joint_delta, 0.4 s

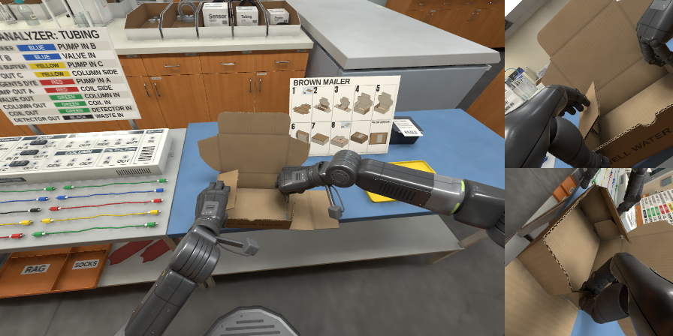R joints 66 52 -85 106 74 -37 -38, 473 -139 854, 38 -3 -92, 10 99 1, 0, tips 15 37 124, 22 49 125, 4 51 124, -13 52 122, -27 49 108. L joints 2 13 -39 131 -27 -69 36, 405 59 887, 47 -5 -88, -88 9 -47, 84, tips 15 3 125, 21 -96 125, 4 -96 126, -13 -96 121, -28 -97 106. Torso joints 308. Base. Head -3 46. Camera 85 -5 1398, 67 -3 -74, -5 -100 0

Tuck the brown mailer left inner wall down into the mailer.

R475513501530405532546500t503521491i496485493m500498499r501497498l500500501 L500500500499501499499499t500500500i500503501m500500500r500500500l500500500 B500500500 E499500
